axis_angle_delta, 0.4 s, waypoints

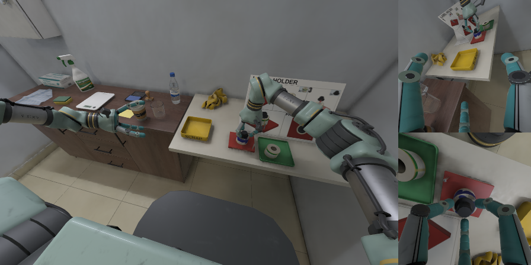R 597 -84 78, 0 0 -100, 22 98 0, 46, tips 0 -31 146, 26 15 146, -27 16 146. L 463 371 161, 50 -81 -30, -85 -53 1, 142, tips 0 82 147, 71 -41 147, -71 -41 147. Base. Camera 104 22 545, 67 17 -72, 25 -97 0

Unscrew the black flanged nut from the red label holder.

right position: 0.0 0.0 0.0; rotation: -0.18 0.39 0.90 0.5; gripper: 2.3; thumb: 0.0 1.2 0.0; index: -0.9 -0.5 0.0; middle: 0.9 -0.5 0.0
left position: 0.0 0.1 0.0; rotation: 0.71 -0.70 0.07 0.1
base: 0.0 0.1 0.0
